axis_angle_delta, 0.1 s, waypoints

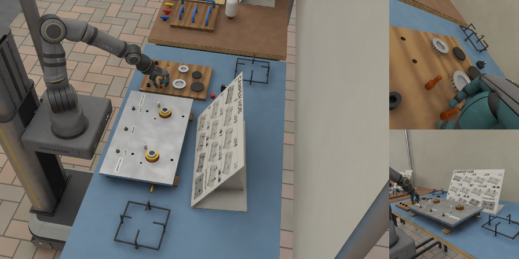R 384 252 15, 0 0 -100, 94 35 0, 15, tips 12 20 105, 12 59 106, 6 37 62. Base. Camera 713 -1008 1229, -9 65 -76, 98 17 3

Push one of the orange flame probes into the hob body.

position: -0.2 0.1 0.0; gripper: 0.8; thumb: 0.1 0.6 -0.1; index: 0.1 -0.7 -0.1; middle: 0.0 0.0 -0.1
base: 0.0 -0.1 0.0
